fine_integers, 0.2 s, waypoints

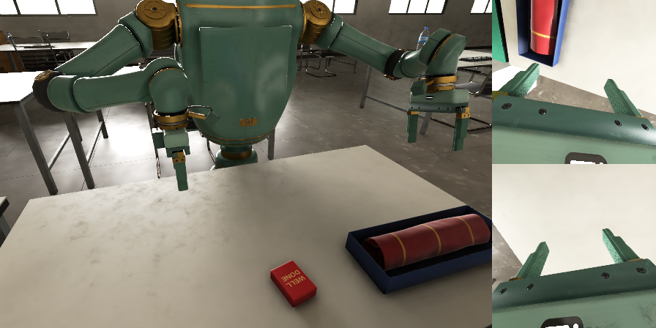R 386 -248 134, 0 0 -100, 100 0 0, 90. L 515 354 184, 26 0 -97, -97 1 -26, 109. Base. Camera 951 -273 461, -83 27 -48, 32 95 0
38615,-24824,13383,-22192,-22236,37,8973,51474,35428,18434,-20779,20907,-2726,10863,0,0,0

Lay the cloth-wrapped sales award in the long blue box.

done
